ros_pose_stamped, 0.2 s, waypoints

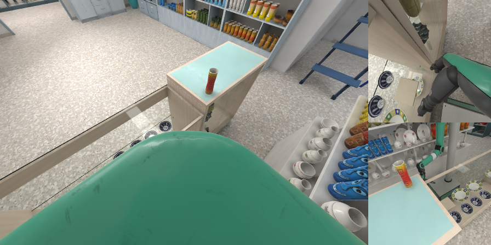R 429 290 213, -49 57 -66, 82 4 -57, 119, tips 21 -14 152, 30 130 154, 6 130 155. Camera 76 52 1135, 36 40 -85, 75 -67 0
pose: {position: {x: 0.4286, y: 0.2903, z: 0.2128}, orientation: {x: -0.692, y: -0.592, z: 0.001, w: 0.414}}
gripper: {position: 0.1190}
thumb: {thumb_x: 0.0213, thumb_y: -0.0136, thumb_z: 0.1519}
index: {index_x: 0.0299, index_y: 0.1296, index_z: 0.1536}
middle: {middle_x: 0.0058, middle_y: 0.1303, middle_z: 0.1545}

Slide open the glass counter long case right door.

pose: {position: {x: 0.4307, y: 0.2994, z: 0.2051}, orientation: {x: -0.693, y: -0.591, z: -0.001, w: 0.414}}
thumb: {thumb_x: 0.0212, thumb_y: -0.0135, thumb_z: 0.1519}
index: {index_x: 0.0300, index_y: 0.1295, index_z: 0.1536}
middle: {middle_x: 0.0057, middle_y: 0.1302, middle_z: 0.1545}
